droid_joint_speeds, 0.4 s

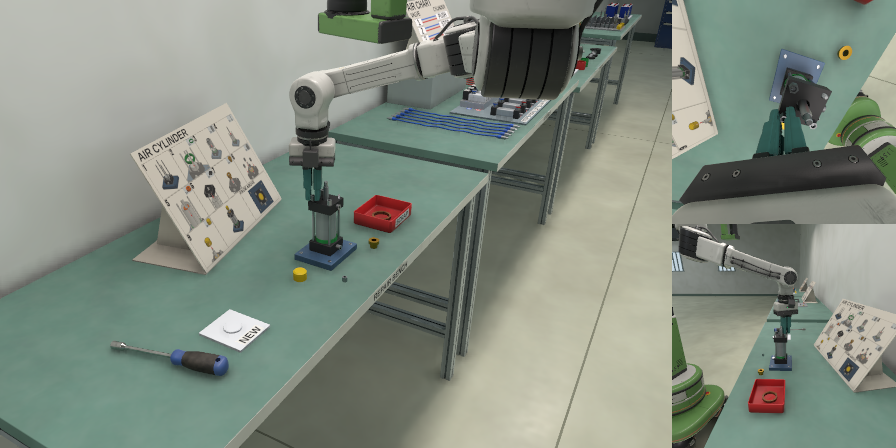R joints 52 82 -107 77 -94 72 74, 849 -103 159, 0 0 -100, -73 -68 0, 9. Torso joints 570. Base. Camera -52 676 684, 65 -61 -45, -68 -73 1

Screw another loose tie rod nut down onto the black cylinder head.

[0.01, -0.02, 0.03, 0.00, -0.03, 0.02, 2.01, 1.00, 0.000, 0.000, 0.000, 0.000]
